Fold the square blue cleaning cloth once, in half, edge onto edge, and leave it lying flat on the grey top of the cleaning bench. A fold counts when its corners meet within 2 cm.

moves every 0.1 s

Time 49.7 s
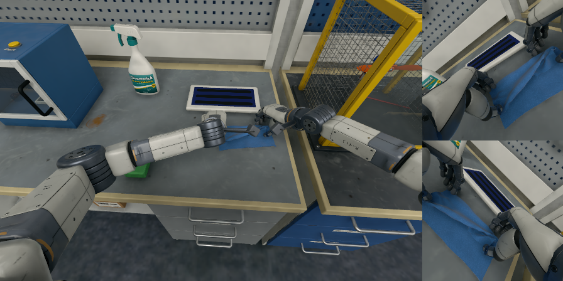C551 R547622368486597519461477589037t516522624i521574625m504574625r488575622l472577609e596566280 L510623362506598520494520402038t515479624i521426625m504426625r488426622l472423609e441580300

hold
R501503499t499490501
R500500500r500498500l500499500
R501500500t500501501i500498500m500499500r500494500l500494500 Lt499507501
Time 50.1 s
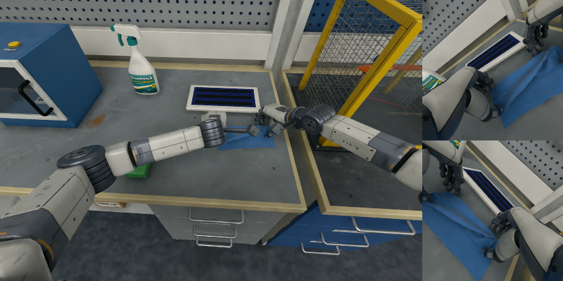C551 R547621368487597519461477589042t515517624i521574625m504574625r488574622l472576609e596566280 L510623362506598520494520402039t515480624i521426625m504426625r488426622l472423609e441580300

R501499499t500508499i500495499m500497499
R501498500t500501500i500501500m500501500r500499500l500500499
R499496503t499500500i500502500m500501500r500505500l500505500
R497496505r500505500
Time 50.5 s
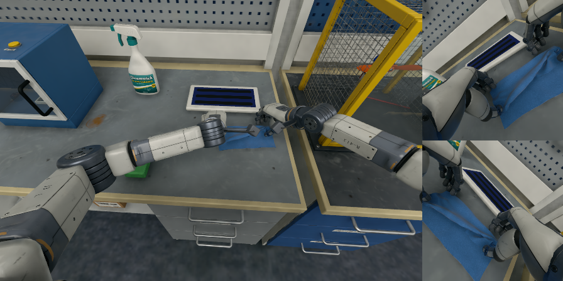C551 R547621368487597519461478589039t515520624i521574625m504574625r488573622l472575609e596566280 L510623362506598520494520402039t515480624i521426625m504426625r488426622l472423609e441580300

R497498506t500499500
R498501505
R499504503
R499504502
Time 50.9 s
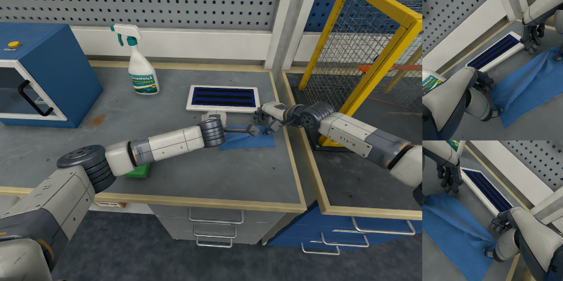C551 R546621370486597519461477589040t515519624i521574625m504574625r488575622l472577609e595566282 L510623362506598520494520402039t515480624i521426625m504426625r488426622l472423609e441580300

R500502501
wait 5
R500502501t500501500 Lt500507501
hold
hold
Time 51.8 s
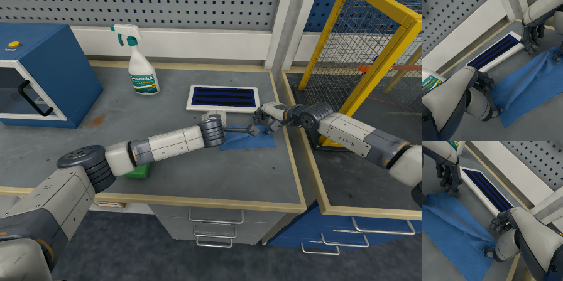C551 R541623366486597519461478589040t515519625i521574625m504574625r488575622l472577609e590568277 L505625358506598520494520402040t515481625i521426625m504426625r488426622l472423609e437582295

hold
hold
Rt499501501
R500501500 L500502499
hold
hold
L501502499
R500501500 Lt499505500
Rt500501499
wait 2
Lt500504500
L500502499
R501500500
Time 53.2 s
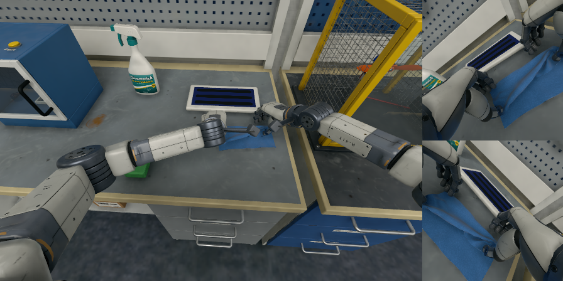C551 R546621370487597519461478589039t515520624i521574625m504574625r488575622l472577609e595566282 L510623362506598520494520402041t515482624i521426625m504426625r488426622l472423609e441580300

R501501499 L500501498t500503500
R502501497 L501501497
R503501494t499499500 L501502496
R504501493 L501501496
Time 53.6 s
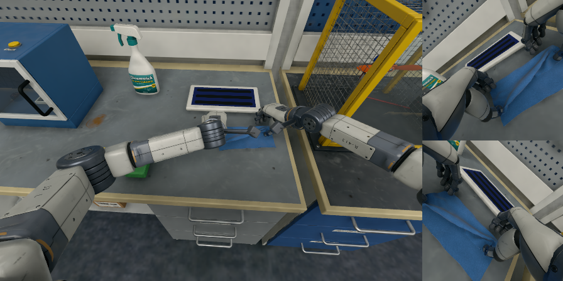C551 R547621368487597519461477589038t515521624i521574625m504574625r488575622l472577609e596566280 L510623361506598520494520402040t515481624i521426625m504426625r488426622l472423609e441580300

R504502492 L500501496
R504502493t500497500 L500502496t500503501
R504502493t500497501 L501502496t500502501
R503502494t500496501 L501501496
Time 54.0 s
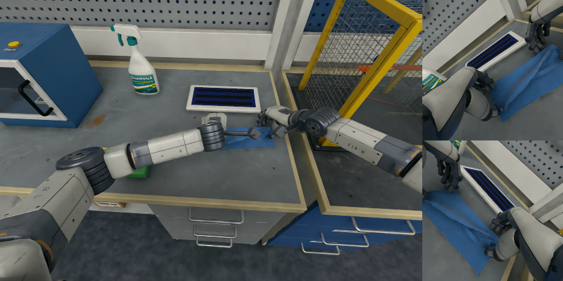C551 R549622366486597519461477589037t515522624i521574625m504574625r488575622l472577609e598566278 L510623359506598520494520402039t515479624i521426625m504426625r488426622l472423609e441581300

R502503496t500495501
R502503498 L501502499
Rt500494501
Rt499493501
Rt499492501 Lt500504500
Ri500497500m500497500r500498500l500498500 Lt500505500
Rm499497501r499497501l500494500
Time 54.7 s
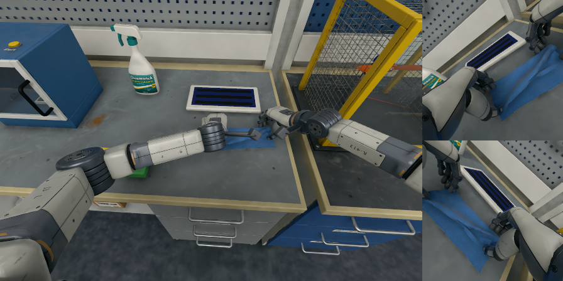C551 R545623360486597519461477589037t515522624i521573625m504573625r488574622l472576609e594568273 L506625354506598520494520402039t515480624i521426625m504426625r488426622l472423609e436583295

Rm499497501
Ri500497501m500497501r499497501l500494500
Rm500497501r500496500l500495500
Ri500497501m500497501r500495500
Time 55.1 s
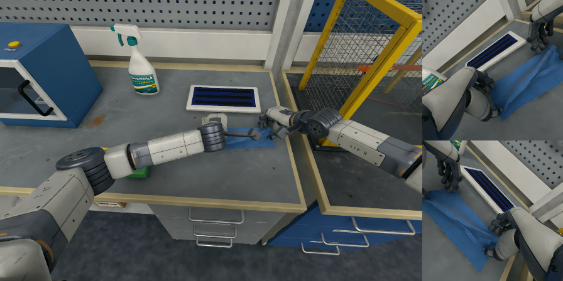C551 R549622365486597519461477589033t515522624i521570626m504569626r486570623l472569609e599566277 L510623359506598520494520402039t515480624i521426625m504426625r488426622l472423609e441581300

Ri500496500m500496500r500495499
Ri500495499m500495499r500495499 Lt500505501
Ri500495499m500495499r501495499
Rm500495499r501496500
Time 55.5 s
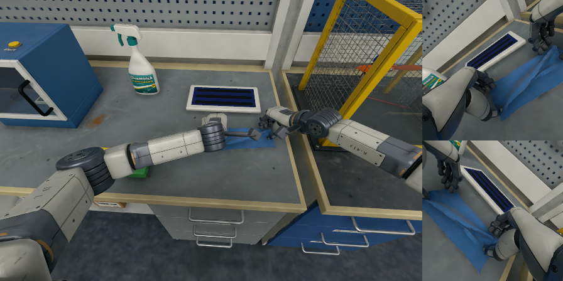C551 R549621365486597519461477589028t515521625i521564625m503564626r487564622l472567609e599566277 L510623359506598520494520402039t515480624i521426625m504426625r488426622l472423609e441581300

Ri500498500m501496499r501496500
hold
Lt501506500
Rm500499500
R500504499499500499500
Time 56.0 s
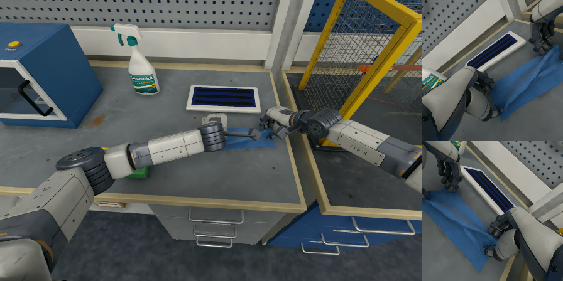C551 R549622365486597519461477589025t515521625i521562625m504560625r488560622l472567609e599566277 L510623359506598520494520402040t515481624i521426625m504426625r488426622l472423609e441581300

R500504500497500498500
R500505501494500497500
R500506501492501495500
R499505500491500494500 Lt500504501
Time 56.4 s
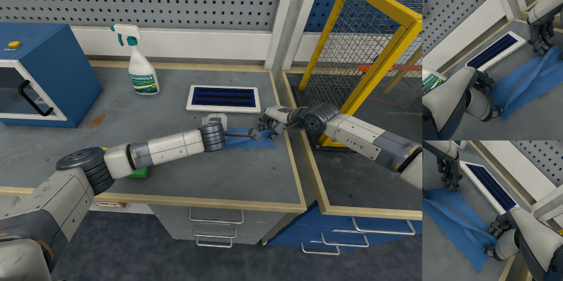C551 R544624361491599512460485591024t515521625i521562625m504559625r488560622l472567609e592566276 L506625354506598520494520402040t515481624i521426625m504426625r488426622l472423609e436583295

R500505501491500494500
R500505501493500495500
R500504500495500496500
R500504500496500497500
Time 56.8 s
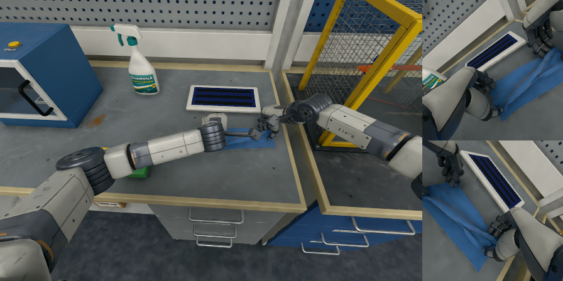C551 R544625361498600502460497591027t515518625i521562625m504559625r488560622l472567609e589565280 L506625354506598520494520402040t515481625i521426625m504426625r488426622l472423609e436583295

hold
hold
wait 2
Rt499490499 Lt501504500
Rt499489499
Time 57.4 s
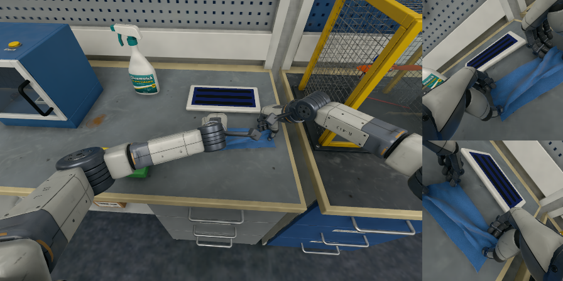C551 R544625361499600500460499591029t515516625i521562625m504559625r488560622l472567609e588565281 L506625354506598520494520402040t515481625i521426625m504426625r488426622l472423609e436583295

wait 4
Lt500503500
hold
hold
Rt499499500
Rt499500501
hold
Rt499499501
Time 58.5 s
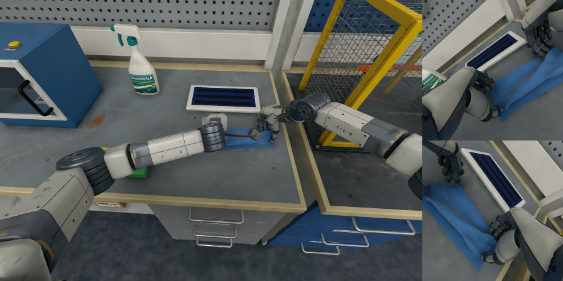C551 R544625361499600501460499591040t513506625i521562625m504559625r488560622l472567609e588565281 L506625354506598520494520402040t515481624i521426625m504426625r488426622l472423609e436583295

Rt499497500
Rt499496500
Rt499495500
Lt501503501
Rt499496500
Rt499495499
Rt499495499
Rt499495499 L500502500
